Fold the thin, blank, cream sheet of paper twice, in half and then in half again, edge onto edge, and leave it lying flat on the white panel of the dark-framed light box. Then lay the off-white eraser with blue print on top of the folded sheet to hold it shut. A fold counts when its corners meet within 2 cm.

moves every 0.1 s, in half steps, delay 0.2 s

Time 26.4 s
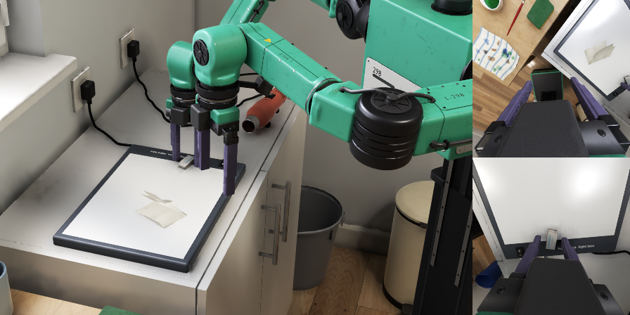C530 R480719618500600500411500546043e531617654 L496677533500600500453500588080e556626488

R503498500500500500473
hold
hold
hold
hold
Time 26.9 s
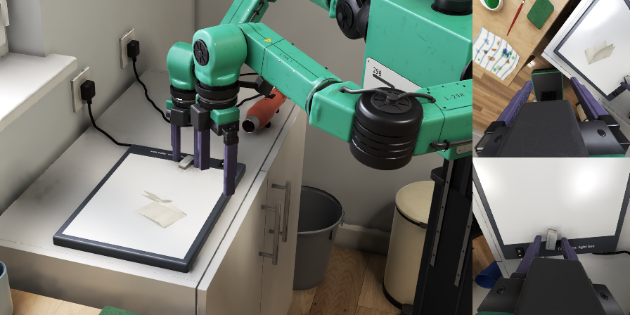C530 R480719618500600500411500546025e531617654 L496677533500600500453500588080e556626488

hold
R503496500500500500496
R503486500
R503472500
R503454500
R504444498
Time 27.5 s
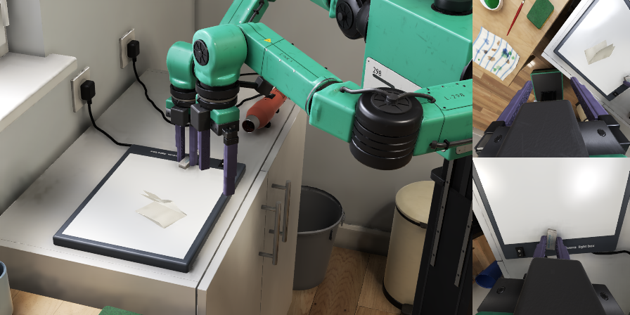C530 R480717618500600500411500547019e531615654 L496677533500600500453500588080e556626488

R504460498
R503484500
hold
hold
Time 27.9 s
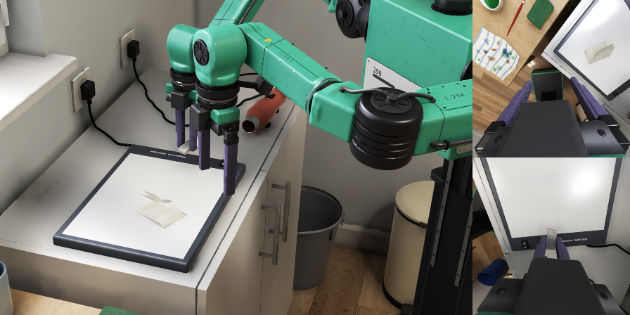C530 R480709618500600500411500546019e532609653 L497677533500600500453500588080e556626488

hold
hold
R499482479500496500500
R494470459500490500500
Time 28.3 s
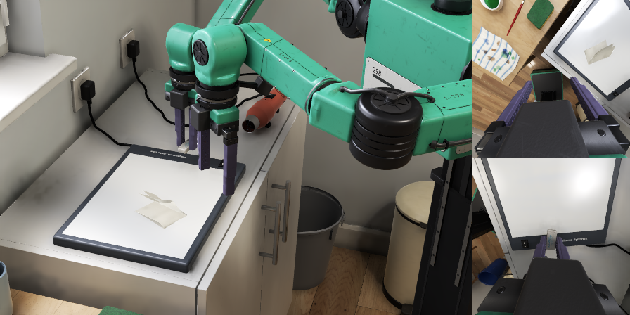C530 R480709618500600500411500546019e532609653 L496677533500600500453500588080e555626488

R492476443500472500500
R492488433500454500500
R489494430499444502500e490650497
R488496427499438502500e488664473
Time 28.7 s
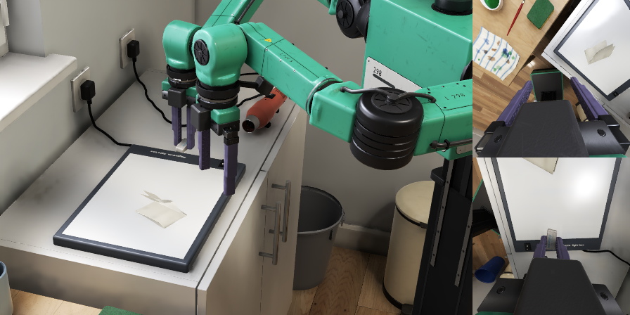C530 R478705609500600500406500533019e530620654 L497677533500600500453500588080e556626488

R488496417500432503500
R489498410502426501500
R489498407500424500500
R489498407499424502500
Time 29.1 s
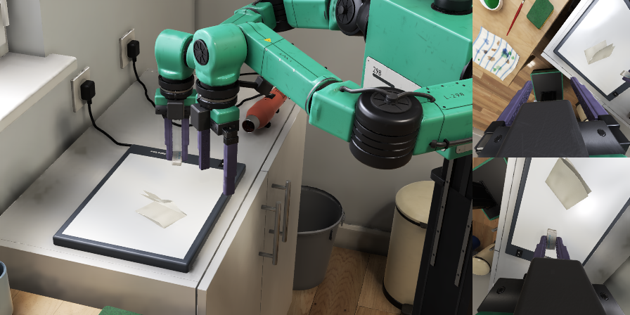C530 R475705595500600500400500493019e528644649 L496677533500600500453500588080e555626488

R489502413499428502500
R489510426499440502500
R489522443499456502500
R489536466499478502500
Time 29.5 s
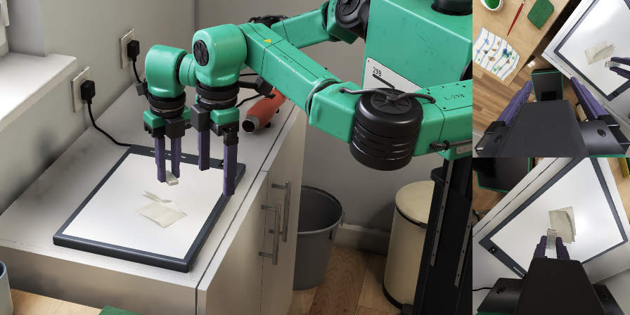C530 R472705574501600500422501437019e518656630 L496677533500600500453500588080e555626488

R491544483
R495542491
R497534495
R499524494
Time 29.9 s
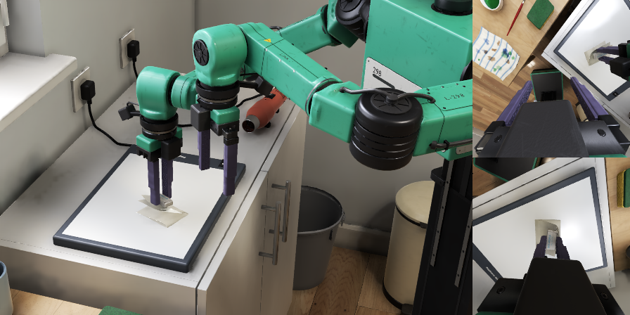C530 R469713567500600500432500427019e517659624 L496677533500600500453500588080e555626488

R501514498
R501506498
hold
R503498500
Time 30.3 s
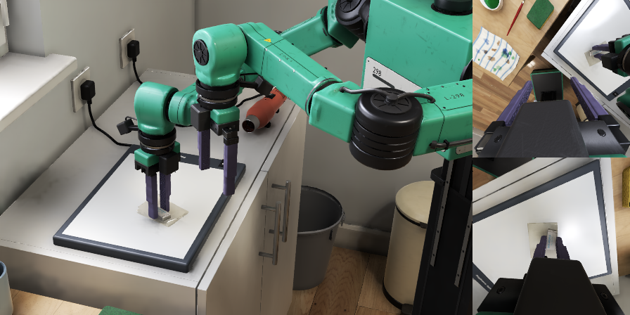C530 R469718566500600500432500427019e517660623 L496677533500600500453500588080e555626488

hold
R503498500500500500513
hold
hold
hold
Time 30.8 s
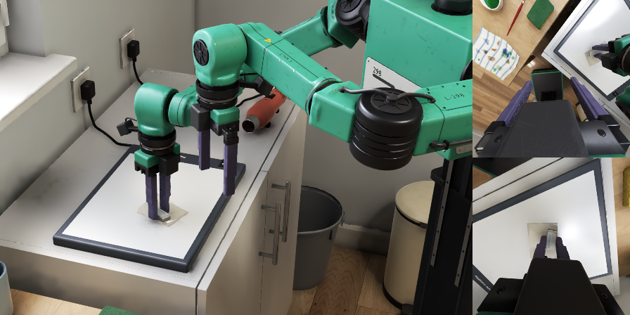C530 R469718566500600500432500427019e517660623 L496677533500600500453500588080e555626488

R503492500
R504478501
R510460503500500500516
R525438507
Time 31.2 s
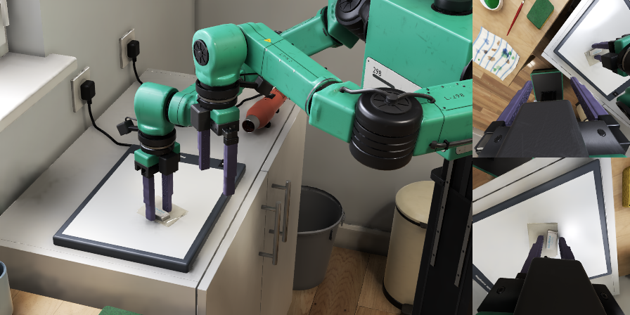C530 R469717566500600500432500427032e517660623 L496677533500600500453500588080e555626488

R540422514500500500520
R552412518e500468538
R555414520503500500512e497452543
R548428517501500498500e494446536
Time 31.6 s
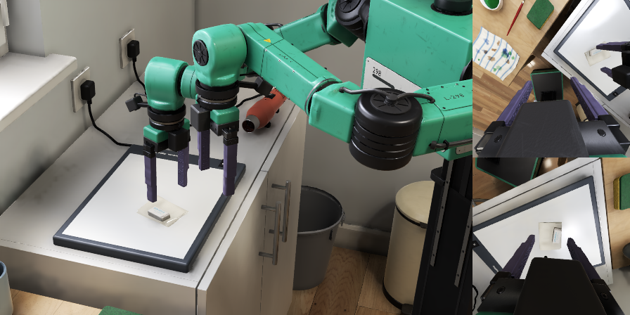C530 R476701569499600499432499427068e518655630 L496677533500600500453500588080e555626488

R537450511e497464523
R519474505e498484509
hold
hold
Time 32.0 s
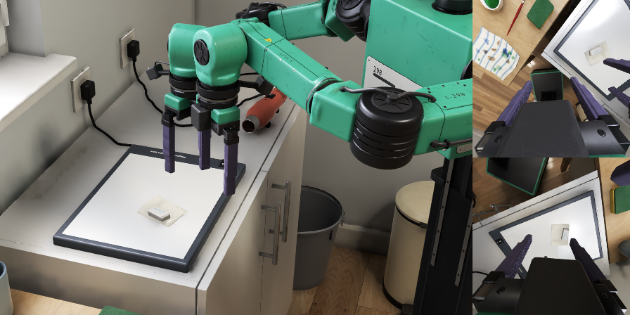C530 R483691572499600500432499427080e517647636 L497677533500600500453500588080e555626488

hold
hold
hold
hold
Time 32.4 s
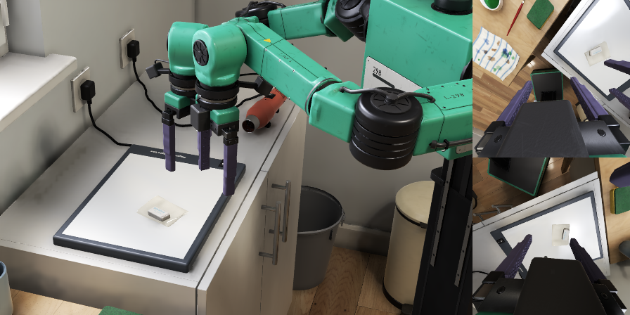C530 R483691572500600500432500427080e517647636 L496677533500600500453500588080e555626488

hold
hold
hold
hold
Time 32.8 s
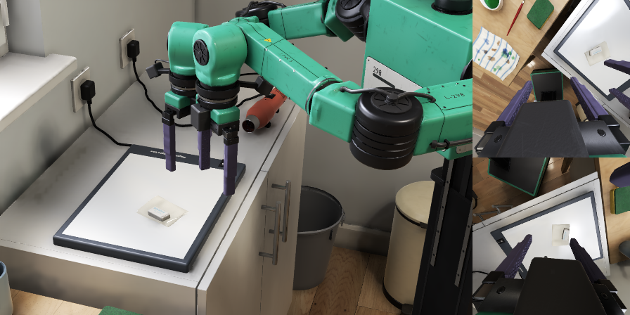C530 R483691572500600500432500427080e517647636 L496677533500600500453500588080e555626488

hold
hold
hold
hold
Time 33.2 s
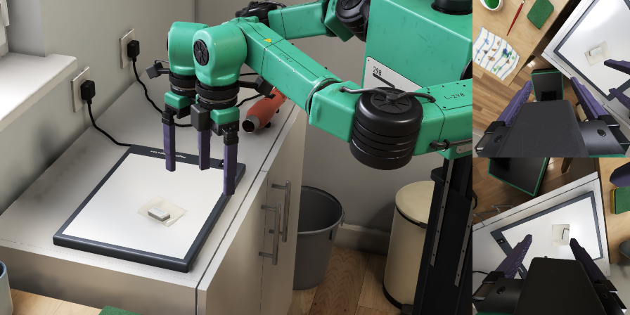C530 R483691572500600500432500427080e517647636 L496677533500600500453500588080e555626488

done
